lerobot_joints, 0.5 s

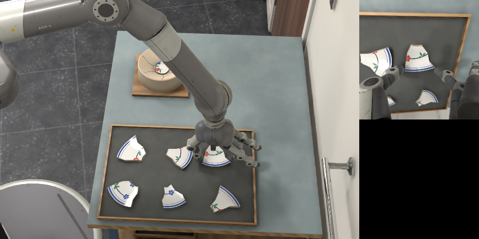R joints 27 70 -15 75 15 39 -21, 592 -386 845, 6 -4 -100, 76 -64 7, 78, tips 0 -52 176, 30 124 157, 0 49 178, -30 121 160. Torso joints 932. Base. Camera -72 -1168 2359, 34 50 -79, 83 -56 0
{"j1.pos": 26.5, "j2.pos": 70.5, "j3.pos": -14.7, "j4.pos": 74.9, "j5.pos": 14.7, "j6.pos": 38.9, "j7.pos": -21.5, "grip.pos": 51, "thumb_x.pos": 0.0, "thumb_y.pos": -51.9, "thumb_z.pos": 176.2, "index_x.pos": 30.3, "index_y.pos": 124.3, "index_z.pos": 157.4, "middle_x.pos": 0.0, "middle_y.pos": 49.4, "middle_z.pos": 178.3, "ring_x.pos": -30.3, "ring_y.pos": 121.3, "ring_z.pos": 160.0, "t1.pos": 931.8, "forward.pos": 0.0, "left.pos": 0.0, "turn_left.pos": 0.0}

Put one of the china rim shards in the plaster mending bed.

{"j1.pos": 26.8, "j2.pos": 71.7, "j3.pos": -14.5, "j4.pos": 73.8, "j5.pos": 14.6, "j6.pos": 38.7, "j7.pos": -21.7, "grip.pos": 52, "thumb_x.pos": 0.0, "thumb_y.pos": -52.3, "thumb_z.pos": 176.2, "index_x.pos": 30.3, "index_y.pos": 124.6, "index_z.pos": 157.3, "middle_x.pos": 0.0, "middle_y.pos": 49.7, "middle_z.pos": 178.4, "ring_x.pos": -30.3, "ring_y.pos": 125.2, "ring_z.pos": 156.3, "t1.pos": 931.8, "forward.pos": 0.1, "left.pos": 0.0, "turn_left.pos": 0.0}
